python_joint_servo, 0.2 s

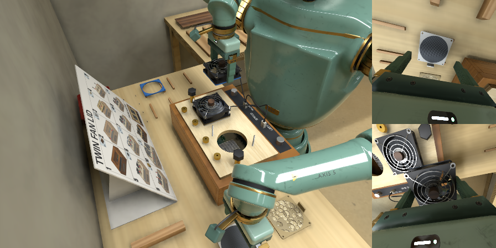R joints 150 35 -111 134 151 -85 129, 319 -120 205, 0 0 -100, -33 -95 0, 91. L joints 108 27 -106 63 133 -99 44, 626 221 73, -1 0 -100, -34 -94 1, 107. Torso joints 269. Base. Camera 843 323 660, -44 -55 -71, -74 68 -6
right.servo_j([2.615, 0.603, -1.944, 2.331, 2.638, -1.484, 2.247])
right.gripper.move(0.091)
left.servo_j([1.885, 0.470, -1.857, 1.093, 2.316, -1.722, 0.768])
left.gripper.move(0.107)
torso.move(0.269)
base.move(0.000, 0.000, 0.000)

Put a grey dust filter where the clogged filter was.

right.servo_j([2.615, 0.604, -1.944, 2.331, 2.640, -1.484, 2.246])
right.gripper.move(0.081)
left.servo_j([1.869, 0.457, -1.854, 1.072, 2.294, -1.704, 0.755])
